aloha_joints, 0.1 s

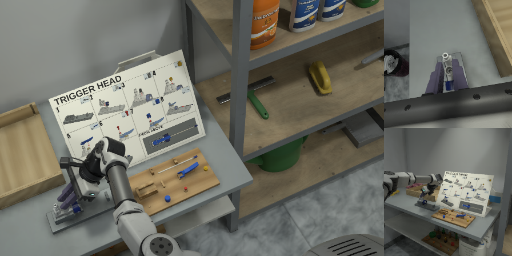R joints -70 100 106 61 121 88 -101, 688 585 90, -23 71 -67, 95 31 0, 17. Torso joints 554. Base. Camera -91 262 1422, 59 -4 -80, -12 -99 -4
[-1.216, 1.744, 1.857, 1.062, 2.111, 1.544, -1.766, 0.15, 0.554, 0.000, 0.000, 0.000]

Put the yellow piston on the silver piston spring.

[-1.237, 1.791, 1.832, 1.130, 2.089, 1.575, -1.761, 0.22, 0.554, 0.000, 0.000, 0.000]
